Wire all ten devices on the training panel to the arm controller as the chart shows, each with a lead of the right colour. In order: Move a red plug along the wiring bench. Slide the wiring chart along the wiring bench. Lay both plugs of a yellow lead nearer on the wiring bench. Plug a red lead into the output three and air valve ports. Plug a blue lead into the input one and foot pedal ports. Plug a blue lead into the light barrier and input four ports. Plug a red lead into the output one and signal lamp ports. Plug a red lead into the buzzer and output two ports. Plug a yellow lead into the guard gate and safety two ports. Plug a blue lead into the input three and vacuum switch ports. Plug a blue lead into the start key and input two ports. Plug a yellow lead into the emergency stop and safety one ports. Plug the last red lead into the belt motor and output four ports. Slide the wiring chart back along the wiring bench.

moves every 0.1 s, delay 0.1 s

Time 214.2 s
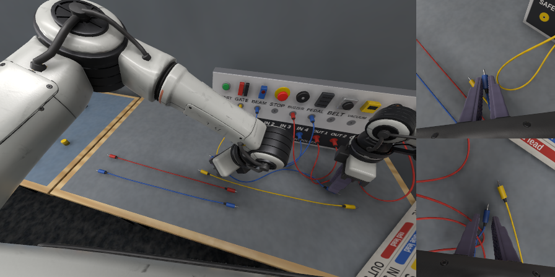C549 R604616301518598491443503418024e632526246 L505605320467584544580500560012e462515305 E506549

R501496499491495487500
R501496499491495487500
R501496500491495488500
R501496500492495489500
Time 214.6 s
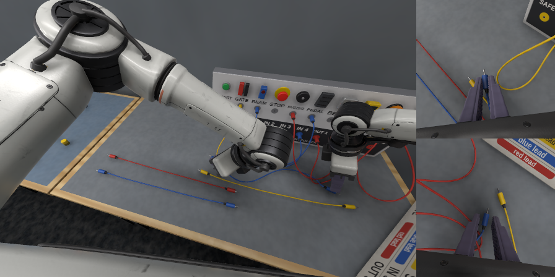C549 R604615300538590479450501414024e625523261 L505605320467584544580500560012e462515305 E506549

R501497500494496492500
R501498500497498495500
hold
hold
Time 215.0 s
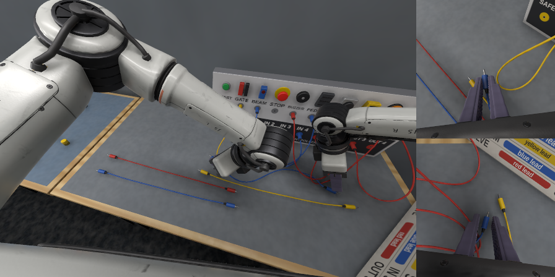C549 R605613300548584475454500411024e619523269 L505605320467584544580500560012e462515305 E506549

R500510498499502500495
R500519497499505500500
R500521498
R500518499
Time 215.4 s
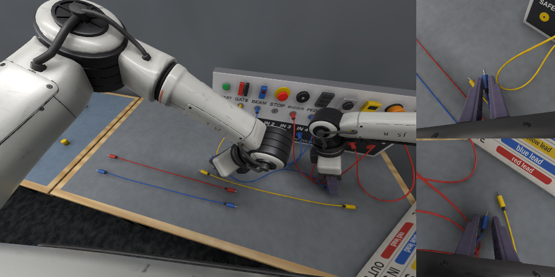C549 R605620300547584472450499414024e618526271 L505605320467584544580500560012e462515305 E506550

R500510500
hold
hold
R500501500500500500481
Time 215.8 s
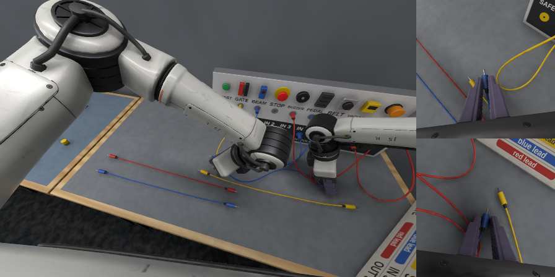C549 R605622300547584472450499414019e618527272 L505605320467584544580500560012e462515305 E506549

hold
hold
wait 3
R501484499 L505496499501504498500
R502467500500499500500e506480490 L511492497502507496500
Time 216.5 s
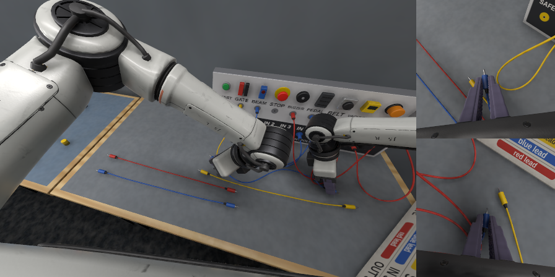C549 R605621299547583472450499414011e618526271 L505605320468584544580500559012e461515305 E506549

R503460502501493500500 L515487495503509494500
R503464502500487500500 L518486494503511493500
R503471503499484500500 L520485495503512493500
R503477504499483500500 L521486496503512493500
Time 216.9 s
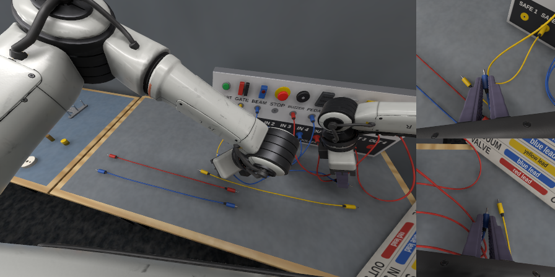C549 R606607300549584478459500409011e621519266 L511600318480584550587491548012e460511305 E506549

R503481505500482500500 L521487498503511492500
R503482504500482500500 L521488499503511492500
R502483504500482500500 L522488500503512492500
R502484505500482500500 L523488501502512492500
